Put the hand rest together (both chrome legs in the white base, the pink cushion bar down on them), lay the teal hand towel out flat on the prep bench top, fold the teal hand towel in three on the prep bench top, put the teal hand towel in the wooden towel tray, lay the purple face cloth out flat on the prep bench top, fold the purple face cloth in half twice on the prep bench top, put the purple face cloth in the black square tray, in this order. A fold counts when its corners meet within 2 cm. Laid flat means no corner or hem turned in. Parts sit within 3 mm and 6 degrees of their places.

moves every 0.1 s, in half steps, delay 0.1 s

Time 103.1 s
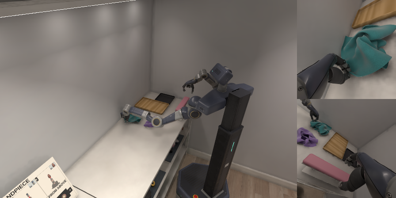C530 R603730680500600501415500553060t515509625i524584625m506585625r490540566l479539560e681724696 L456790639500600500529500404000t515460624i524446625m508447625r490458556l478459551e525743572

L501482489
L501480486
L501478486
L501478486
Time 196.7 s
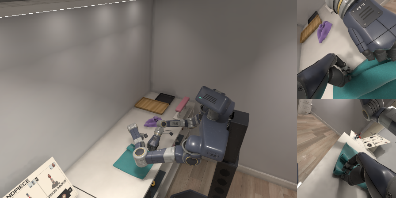C530 R516790534488597479453476415003t514533625i524552626m506550626r490540564l479539557e600764598 L487790552489597479453476415002t513468625i524451625m507451625r490460561l479460556e494729467

R501498499t502515496i499493498r500500497 L499498499i498506498r500500497l500500498
R501494499l500500498 L497496497l500500498
R500488497m500493497r500501497l500500498 L496488496r500499498l500499498
R502478496t502516495l500500498 L496476493r500499498l500499498
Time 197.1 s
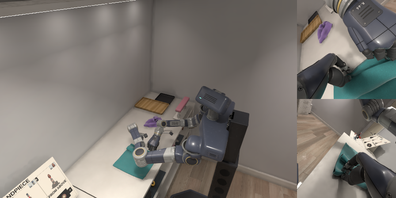C530 R516789534488597479453476415002t514533625i524551626m506550626r490540561l479540555e600764598 L486789551489597479453476415001t513467625i524451625m507451625r490460559l479460553e494729467

R500468494501500499500r500501497l500501498 L496468490e495482491
R498462489504500499500i498494497r500501497l500501498 L495462488504502499500r500499499l500499499
R495460486506500497500 L491458487507500496500
R492460483507500496500m499492496l500501499e455464516 L491458484509500495500r499499499
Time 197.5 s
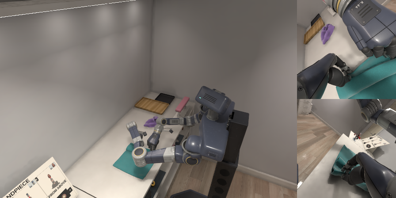C530 R515782532489598481453478414002t515533625i524550626m507550626r490542557l478541552e596761600 L485782550490598481453478415000t514467625i524452625m507451625r490459557l478458551e493726464

R493460480509500495500i498494498r500501499l500501499 L491460481507500496500r499499499
R494460478509500495500 L493460480507500496500
R493462477507500496500r500501499 L491460475507500496500r500499499
R493466474507500496500 L489466473509500495500e497492470
